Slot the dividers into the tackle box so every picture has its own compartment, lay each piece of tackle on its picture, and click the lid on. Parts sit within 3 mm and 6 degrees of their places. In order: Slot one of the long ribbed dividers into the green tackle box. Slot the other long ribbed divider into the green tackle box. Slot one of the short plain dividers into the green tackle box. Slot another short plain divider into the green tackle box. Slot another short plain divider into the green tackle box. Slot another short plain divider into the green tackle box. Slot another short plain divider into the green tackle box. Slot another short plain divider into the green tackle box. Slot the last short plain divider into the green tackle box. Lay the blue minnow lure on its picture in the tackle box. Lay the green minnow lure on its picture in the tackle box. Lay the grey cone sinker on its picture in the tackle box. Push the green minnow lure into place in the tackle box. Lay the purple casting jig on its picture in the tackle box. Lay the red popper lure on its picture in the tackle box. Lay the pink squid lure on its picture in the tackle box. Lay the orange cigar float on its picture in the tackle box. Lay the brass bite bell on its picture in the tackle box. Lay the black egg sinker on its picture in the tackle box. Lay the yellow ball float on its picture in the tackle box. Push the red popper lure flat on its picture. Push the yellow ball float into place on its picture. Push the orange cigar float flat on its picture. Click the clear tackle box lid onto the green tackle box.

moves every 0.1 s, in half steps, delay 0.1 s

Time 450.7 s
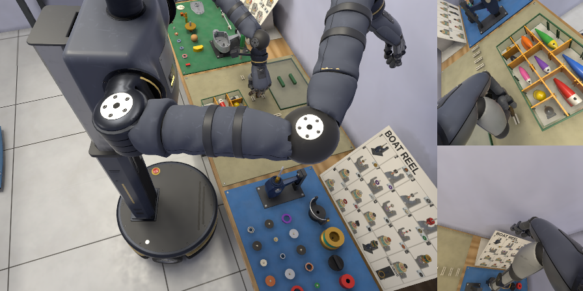C558 R592619385500600500600500500096t515488623i521606624m504606625r487607622l472604602e540598313 L542729453481595524467471590000t521456580i517452625m506457575r490460567l478461560e493644514

L508500499510500505500
hold
L498498501
hold
L500500500
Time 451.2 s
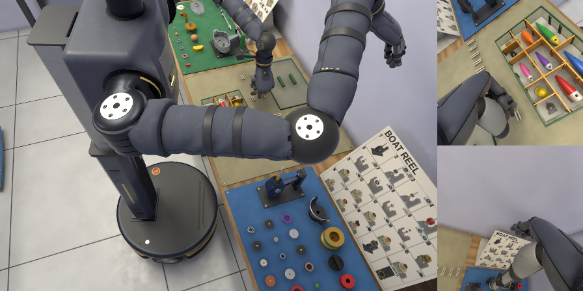C558 R592619385500600500600500500096t515488623i521606624m504606625r487607622l472604602e540598313 L543729454479594528468466589000t521456580i517452625m506457575r490460567l478461560e495645513

L493502498495500498500
L482502498487500494500
L470500499476500488500
L459502499468498482500
L452506497462498478500
